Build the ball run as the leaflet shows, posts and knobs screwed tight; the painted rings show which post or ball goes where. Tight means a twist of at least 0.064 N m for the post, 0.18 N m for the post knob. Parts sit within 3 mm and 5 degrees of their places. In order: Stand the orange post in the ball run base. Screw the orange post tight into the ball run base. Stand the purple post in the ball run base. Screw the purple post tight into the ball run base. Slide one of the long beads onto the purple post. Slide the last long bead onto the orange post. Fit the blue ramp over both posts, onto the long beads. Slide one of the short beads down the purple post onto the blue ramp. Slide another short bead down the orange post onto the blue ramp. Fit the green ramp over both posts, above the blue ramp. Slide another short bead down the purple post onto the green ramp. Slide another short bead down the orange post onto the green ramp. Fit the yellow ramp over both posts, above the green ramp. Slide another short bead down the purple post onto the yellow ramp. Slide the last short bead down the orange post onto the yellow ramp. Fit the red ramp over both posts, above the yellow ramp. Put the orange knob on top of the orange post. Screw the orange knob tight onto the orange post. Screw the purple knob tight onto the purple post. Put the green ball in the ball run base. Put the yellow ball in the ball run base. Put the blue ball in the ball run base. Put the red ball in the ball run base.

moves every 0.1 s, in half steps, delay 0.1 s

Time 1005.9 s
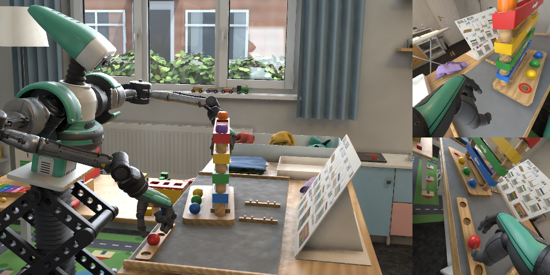C511 R467626564500600500581500559046t515516624i524577625m506577625r490540566l479539559e374550531 L516606719476592468419500559032t514486624i515420625m506456574r490460566l479461559e432555779

R503518502
R502516504
R500512503
hold
hold
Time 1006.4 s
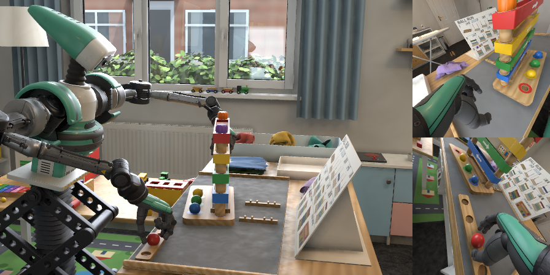C511 R467630564500600500581500559046t515516624i524577625m506577625r490540566l479539559e375551530 L516606719476592468419500559032t514486624i515420625m506456574r490460566l479461559e432555779

hold
Rt500505500i500496500m500495500
hold
Rt500505500i500496500m500495500
Rt500504500i500496500m500495500
Rt500500501i500496500m500495500
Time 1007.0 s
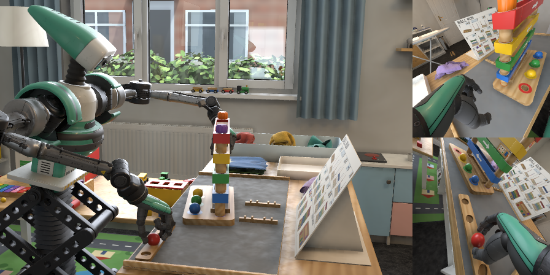C511 R467630564500600500581500559036t515521624i524573625m506572625r490540566l479539559e375551530 L516606719476592468419500559032t514486624i515420625m506456574r490460566l479461559e432555779

Rt500498500i500496500m500495500
Ri500496500m500495500
Ri500496501m500499500
Ri500496500m500501500
R502504504t501506499i500499499m500498499
Rt501507499m500497499r500500498l500501498
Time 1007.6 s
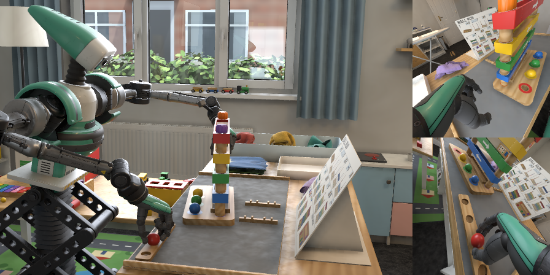C511 R467630564500600500581500559033t515519624i524567626m506567626r490540566l479539559e375551530 L516606719476592468419500559032t514486624i515420625m506456574r490460566l479461559e433555779

Rt500505499r500500497
Rt500505500i499498500l500500497
R502496504t500506500i499497500m500496499r500500497l500500498
R504484505r500500497l500500498
R504470511t501506499l501501498
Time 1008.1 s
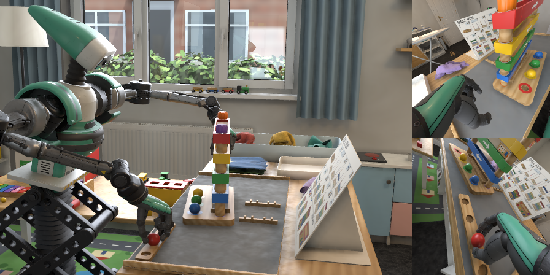C511 R467629564500600500581500559031t515521625i524568625m506566625r490540562l478540556e375550530 L516606719476592468419500559032t514486624i515420625m506456574r490460566l479461559e433555779

R506454519498498499500r500501498
R508456539497490498500
R512472564495484496500
R516486582495478494500
R519490589495476494500
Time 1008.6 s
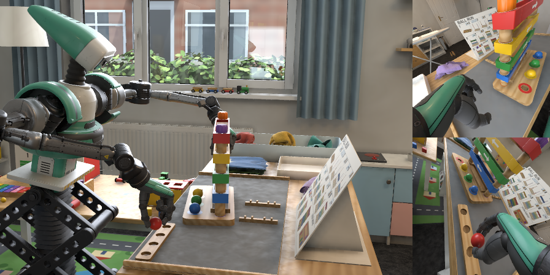C511 R468620571502600498577499564031t515521624i524567625m506566625r490541560l479540554e375550530 L516606719476592468419500559032t514486624i515420625m506456574r490460566l479461559e432555779

R517492590496476492500
R515492591496478492500
R513492590496478492500
R513494590495478494500e548528503
R517496588495478494500
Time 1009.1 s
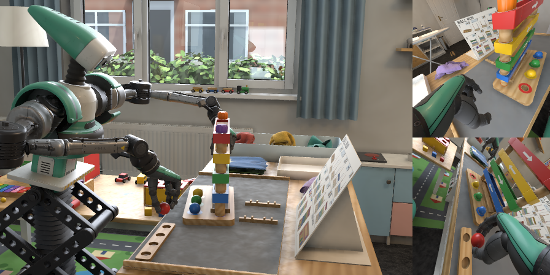C511 R472617594510599495562498578031t515521624i524568625m506566625r490541560l479540554e388561530 L516606719476592468419500559032t514486624i515420625m506456574r490460566l479461559e433555779

R520496587495480494500t499506499r500501499l500500499
R518498586498484493500
R518498586498484493500
R518496586496484495500
R521496586496484495500
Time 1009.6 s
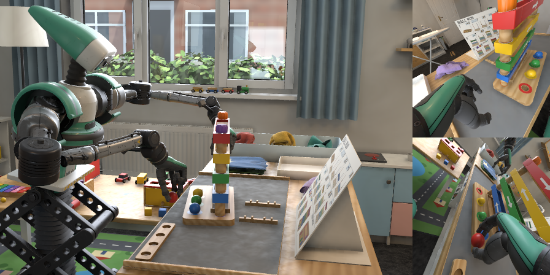C511 R477616616517598493548498588031t514521624i524567625m506566625r490542559l479540553e407571535 L516606719476592468419500559032t514486624i515420625m506456574r490460566l479461559e432556779

R521496586496484495500
R521494588498484493500
R520496587498484493500e559512544
R521500586496486495500e555508546
R522502584498490496500t500507499i500497499m500496499r500500499
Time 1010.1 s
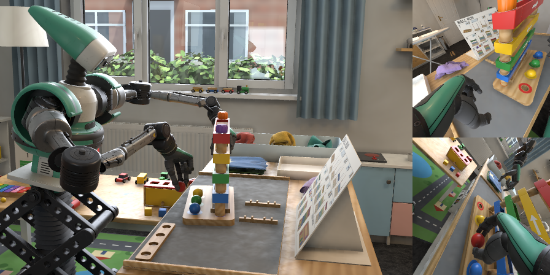C511 R482614641523597492533499594031t514521624i524567625m506566625r490542559l479540553e431579551 L516606719476592468419499559032t514486624i515420625m506456574r490460566l479461559e432556779

R525502584500492497500t500508498m500495498l500501499
R528504583500494497500t500509498r500501498
R531504583500494497500l500501498
R530506580500496497500r500501498
R533510580500496497500
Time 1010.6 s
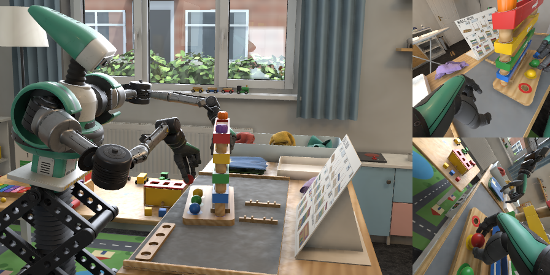C511 R488615661526596493527500596030t514522624i524567625m506566625r490543557l478542552e443581565 L516606719476592468419499559032t514486624i515420625m506456574r490460566l479461559e433555779

R534518575
R533528567
R527534550
R517532530
R510522513
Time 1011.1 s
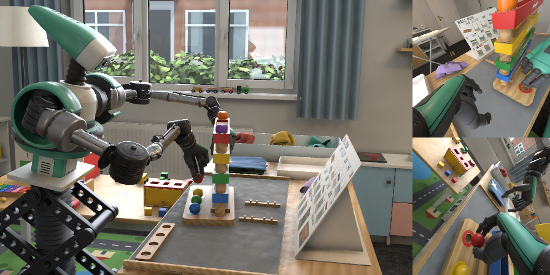C511 R496620679527596493525501597030t514522624i524567625m506566625r490543556l478542551e450584584 L516606719476592468419499559032t514486624i515420625m506456574r490460566l479461559e433555779

R505512504t501507499m500496499
Rt501506500i500498500r500500501l500500501
Rr500499501
Rt501506499r500499502l501499502
hold
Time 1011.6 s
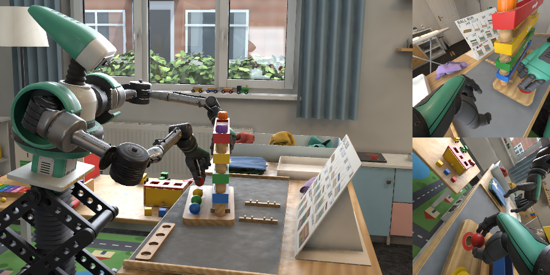C511 R497622680527596493525500597030t515521625i524568626m506566625r490542557l478542552e450585584 L516606719476592468419500559032t514486624i515420625m506456574r490460566l479461559e432555779

hold
hold
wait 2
R503504500
hold
hold
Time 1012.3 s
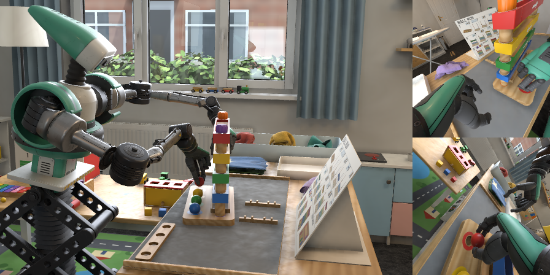C511 R497622680527596493525500597030t515521624i524568626m506566625r490542558l479541553e450585584 L516606719476592468419500559032t514486624i515420625m506456574r490460566l479461559e433555779

R503502502
hold
R503504502
R503506502
R503510502
R502512501
R500514503
R502514504e497496488
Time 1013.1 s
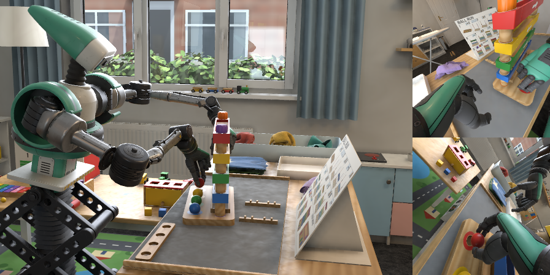C511 R497623680527596493525500597030t515521624i524568626m506566625r490542558l479541553e449585584 L516606719476592468419500559032t514486624i515420625m506456574r490460566l479461559e433555779

R503512502e497496488
R503512502
R502514501
R503514502
hold
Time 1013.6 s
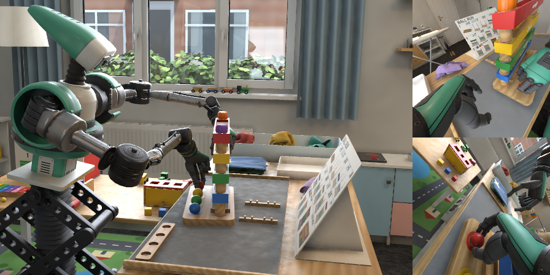C511 R496626680527596493525500597030t515521624i524568626m506566625r490542558l479541553e449585584 L516606719476592468419500559032t514486624i515420625m506456574r490460566l479461559e433555779

R503506502
hold
hold
hold
Rt500503500i500499500m500498500
Rt499500500i500499500m500499500
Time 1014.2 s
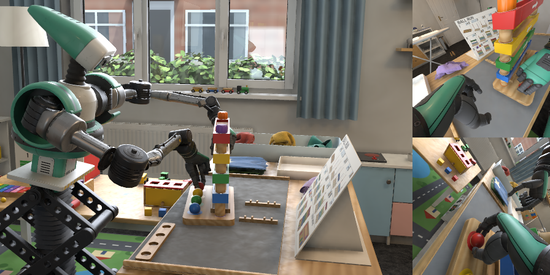C511 R497627680527596493525500597031t515521624i524567626m506566625r490542558l479541553e449586584 L516606719476592468419500559032t514486624i515420625m506456574r490460566l479461559e432555779

Rt500499500i500501500m500501500
Rt500499500i500502500m500502500
Rt500498500i500503500m500503500
R502504501t500497500i500503500m500503500
Rt500493500i500509500m500510500r500500502l500499502
Rt500496500l500500503
Rt500499500i499506500l500499503
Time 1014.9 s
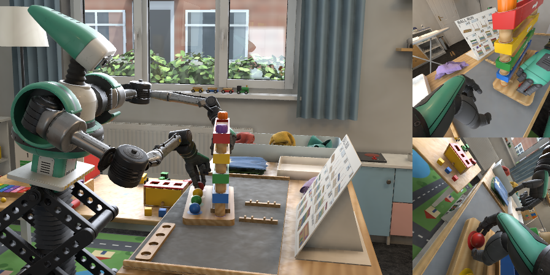C511 R497627680527596493525500597041t515516625i524573626m506572626r490542559l479540553e449586584 L516606719476592468419500559032t514486624i515420625m506456574r490460566l479461559e433555779

Rr500500502l500500503
hold
Rr500500502l500500502
Rr500500502
Rl500500501
Rr500500502l500500501
hold
Rr500499501
R503498502r500498502l501499501
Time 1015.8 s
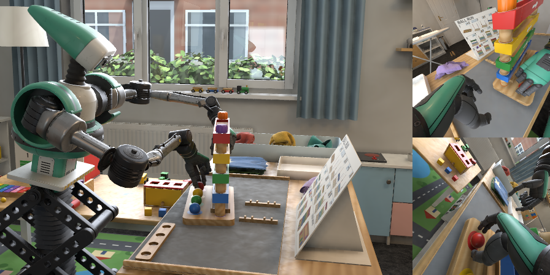C511 R496627680527596493525500597048t515515625i524579626m507578626r490542564l478540559e449586584 L516606719476592468419500559032t514486624i515420625m506456574r490460566l479461559e432555779

R502490504
R500476503
R498462503
R492456497
R484460485499502502500
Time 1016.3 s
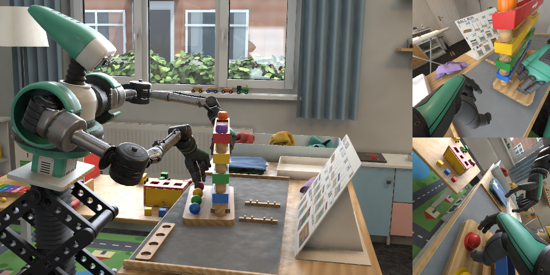C511 R496622680527596493525500597048t515515625i524579626m507578626r490540566l479539560e450584584 L516606719476592468419500559032t514486624i515420625m506456574r490460566l479461559e432555779

R475468474
R472474467500504503500
R470476463500504503500
R470478463500504503500
R477482470
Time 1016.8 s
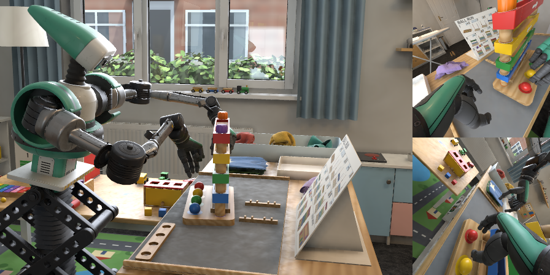C511 R488612672526596493528500596048t515515625i524579626m507578626r490540566l479539560e447581574 L516606719476592468419500559032t514486624i515420625m506456574r490460566l479461559e433555779

R484488481500502503500
R492494491
hold
hold
hold
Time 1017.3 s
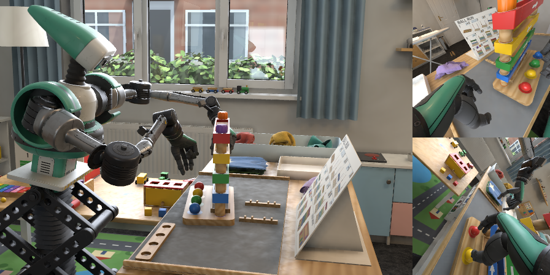C511 R484609668525597493529500596048t515515625i524579626m507578626r490540566l479539560e446581571 L516606719476592468419500559032t514486624i515420625m506456574r490460566l479461559e432555779

R500502493499502502500t500495500i500505500m500505500 L501500506t500506500i500494500
R497502480t500489500i500510500m500511500 L498498509t500512500i500489500
R492498461499502502500t500485500i500515500m500516500 L495492514t500516500i500485500
R486494442500504503500t500483500i500516500m500517500 L493488520t501514501i501484500
R481492431500506503500t500484499i500512500m500517500e450486423 L490482527t501515499i501486499
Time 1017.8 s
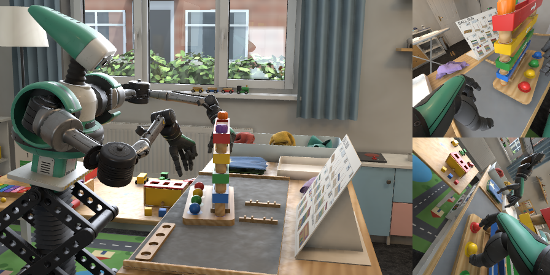C511 R483609662524597492530500595075t515502625i524592626m507592626r490540566l479539560e444580567 L515605721476592468419500559053t514500625i514406625m506456574r490460566l479461559e431555780

R479494427500506503500t500488498i500507499m500512499 L486476532t501510498i501491498
R481492426500506503500i500506498 L484474535
R481494426500506503500 L485476534
R483494425499506504500 L488480529
R483494425499506504500 L490484523
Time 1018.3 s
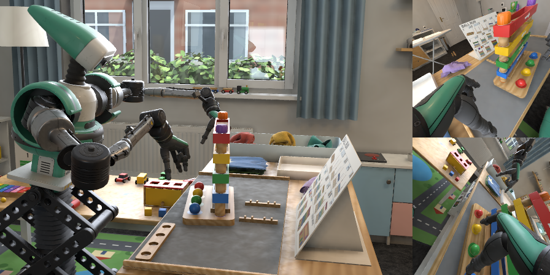C511 R477606642522597492536499593096t515488623i523601626m507607625r490540566l479539560e431577550 L511598729477592468419500559070t515512623i516398625m506456574r490460566l479461559e425554782

R486494425499504504500 L497490518
R487496423500504503500 L500496510
R490498423500506503500
R490500423499506504500
R490500423499504504500 L503504502
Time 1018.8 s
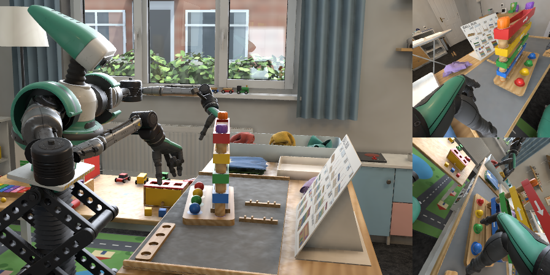C511 R472604619519598492540500591096t515487623i523601626m507607625r490540566l479539560e408569535 L510595731476592468419500559070t516512623i516398625m506456574r490460566l479461559e423554783

R490502423500504503500
R490500423500506503500
R490498423
R492496427500504503500
R492498434500504503500
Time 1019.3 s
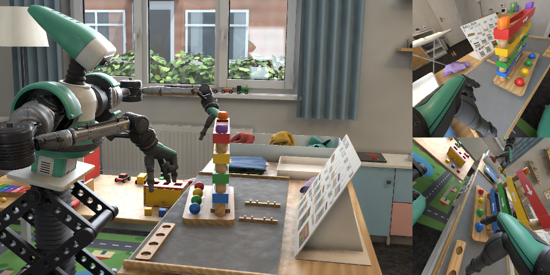C511 R469604600517598492543500590096t515487623i523601626m507607625r490540566l479539560e391560530 L510595732476592468419500559070t516512623i516398625m506456574r490460566l479461559e423554783

R497498450500504503500
R500498470
R501500488
R504502498
hold
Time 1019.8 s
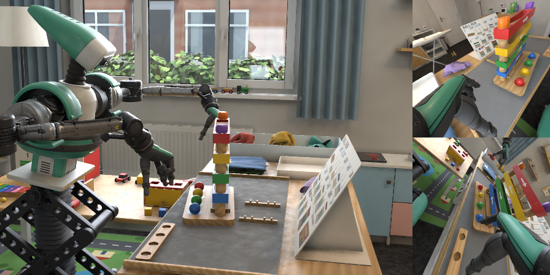C511 R467603590516598492545500589096t515487623i523601626m507607625r490540566l479539560e381554530 L510595732476592468419500559070t516512623i516398625m506456574r490460566l479461559e423554783

hold
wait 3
R504502505
L500502503
hold
hold
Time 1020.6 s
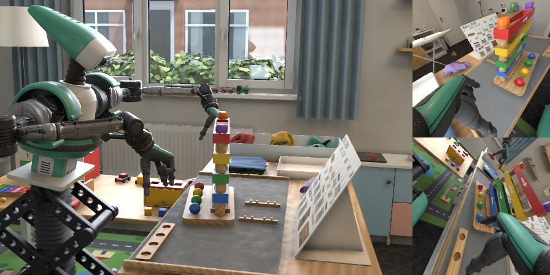C511 R467603590516598492545500589096t515487623i523601626m507607625r490540566l479539560e382554530 L509595732476592468419500559070t516512623i516398625m506456574r490460566l479461559e423554783

hold
hold
hold
hold
L503504502
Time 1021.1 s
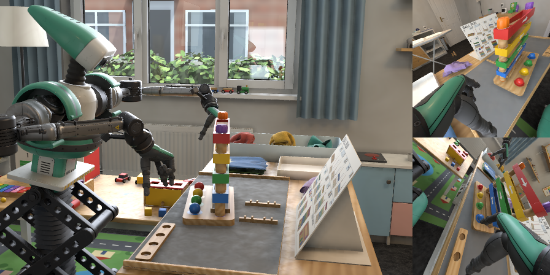C511 R467603590516598492545500589096t515487623i523601626m507607625r490540566l479539560e382554530 L509595732476592468419500559070t516512623i516398625m506456574r490460566l479461559e423554783

hold
hold
hold
hold
hold
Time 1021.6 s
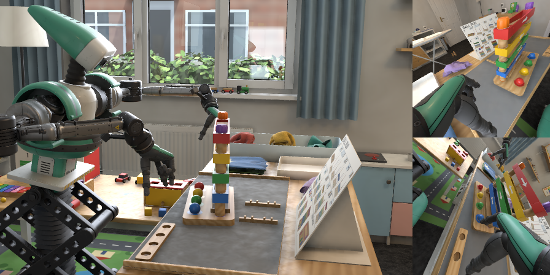C511 R467603590516598492545500589096t515487623i523601626m507607625r490540566l479539560e382554530 L509595732476592468419500559070t516512623i516398625m506456574r490460566l479461559e423554783

done
